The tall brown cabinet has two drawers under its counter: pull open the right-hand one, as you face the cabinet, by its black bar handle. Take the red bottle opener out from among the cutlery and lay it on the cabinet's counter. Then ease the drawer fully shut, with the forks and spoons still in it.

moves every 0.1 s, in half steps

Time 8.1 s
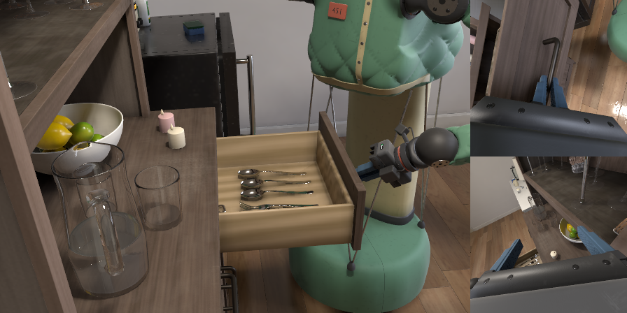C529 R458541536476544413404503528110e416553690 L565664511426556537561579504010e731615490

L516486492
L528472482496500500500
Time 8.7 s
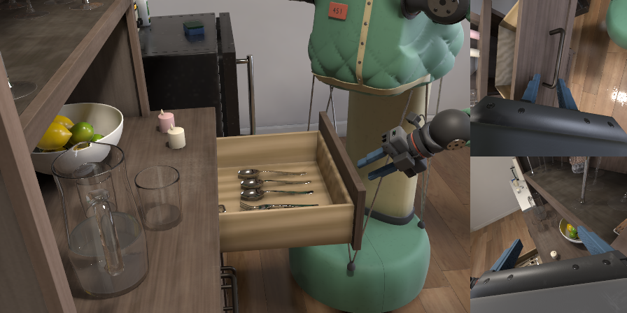C529 R458541536476544413404503528110e416553690 L570653501427563528564577495034e733593484

L485440442468492488500
L483440444466492488500
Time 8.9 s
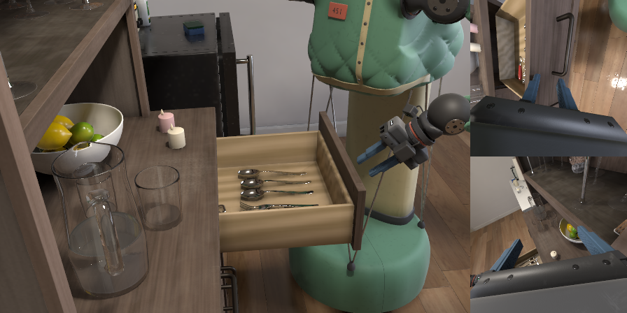C529 R458541536476544413404503528110e416553690 L568647495430569518568573488034e732593482

R502496504 L479442446466492490500
L471444450468492490500
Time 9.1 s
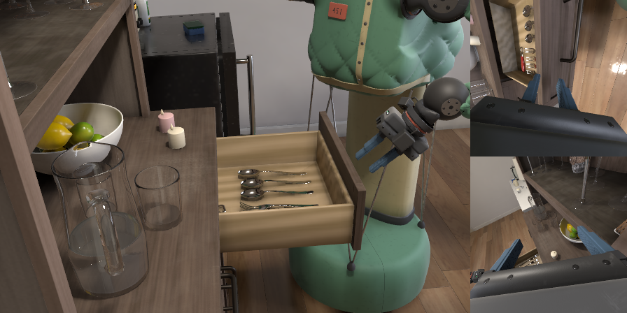C529 R458541536476544413404503528110e416553690 L566640488432573507571568481034e729598481

L461454459470494490500
L452462465470494490535
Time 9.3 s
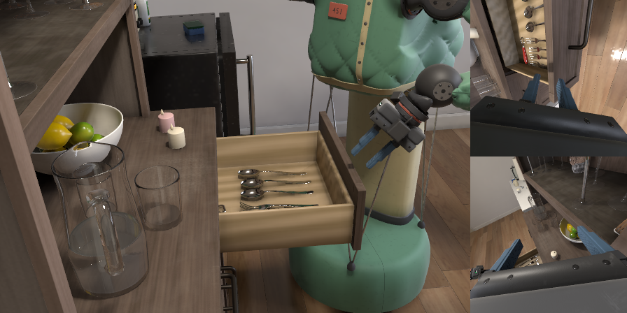C529 R458541536476544413404503528110e416553690 L562635484435576497574563475034e722608479

L442474475470492490500
L432484487470492490500
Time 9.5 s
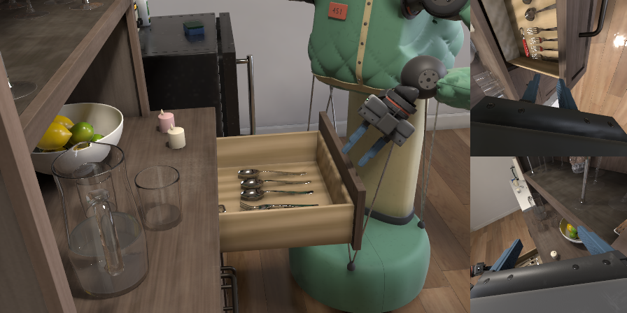C529 R458541536476544414404503528110e416553690 L556633480438577486577557470035e711620475

L424494497468494490500
L422502503466494490500
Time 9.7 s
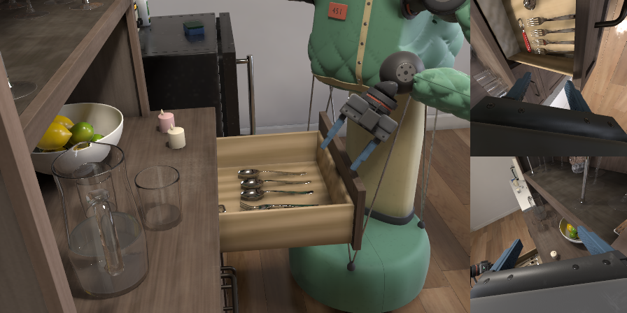C529 R458541536476544414404503528110e416552690 L547632479441577476579550466068e696631471

L422510509466492490500
L426516511466492488500
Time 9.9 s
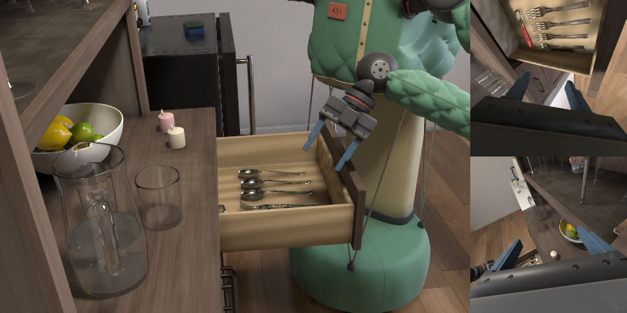C529 R458541536476544414404503528110e416552690 L538633480444575464582543462069e681639469

L430518513466494488500e374558494
L434520513468494490500
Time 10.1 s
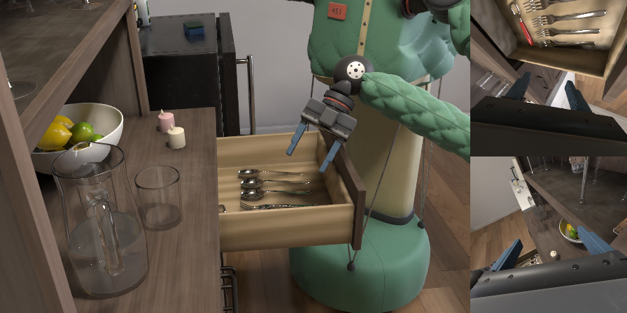C529 R458541536476544413404503528110e416553690 L530635481449572453585534459069e667645468

L448516513476494492500e416512487
L466510510484496496500e450464465
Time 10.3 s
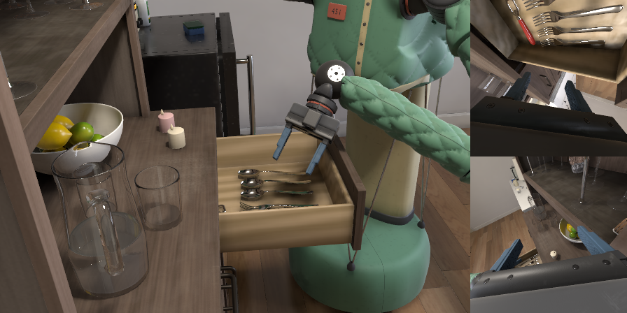C529 R458541536476544413404503528110e416553690 L524637482452568445587527458069e657647467

L480506508490498498500e469426446
L484508506492498496500e471404434
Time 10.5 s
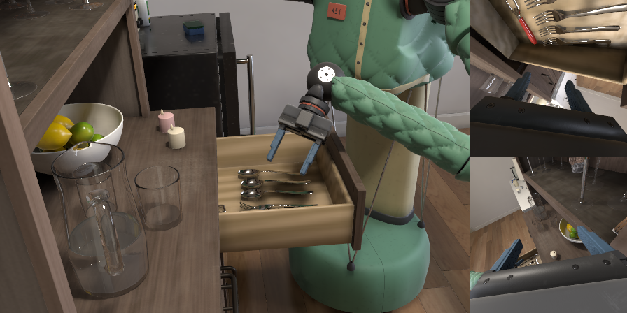C529 R458541536476544413404503528110e416552690 L521638483453566442587525458069e654639462

L482508504490498496500e463400438
L482506504490498496500e457402447
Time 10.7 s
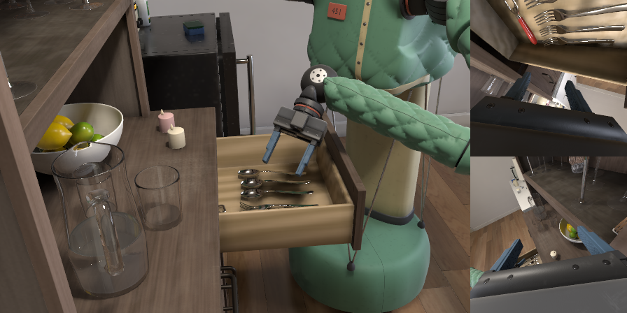C529 R458541536476544413404503528110e416552691 L519640484455564438588522458069e650628455

L482506506492500496500e453408455
L478510508492498496500e443410459
